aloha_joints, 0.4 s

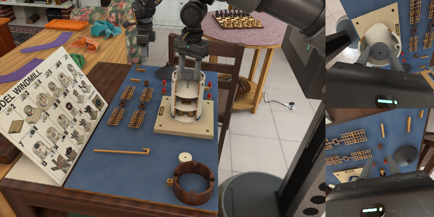R joints 102 5 -130 51 -65 34 -43, 676 -191 163, 0 0 -100, 3 -100 0, 40. L joints 113 2 -110 102 -66 19 -109, 468 18 220, 0 0 -100, 87 -48 0, 51. Torso joints 756. Base. Camera 432 808 661, 13 -78 -61, -99 -17 1
[1.976, 0.028, -1.924, 1.781, -1.155, 0.326, -1.898, 0.46, 1.779, 0.086, -2.277, 0.882, -1.137, 0.588, -0.750, 0.36, 0.756, 0.000, 0.000, 0.000]

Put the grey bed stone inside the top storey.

[1.957, 0.023, -1.934, 1.778, -1.147, 0.306, -1.898, 0.38, 1.779, 0.086, -2.277, 0.883, -1.137, 0.588, -0.750, 0.36, 0.756, 0.000, 0.000, 0.000]
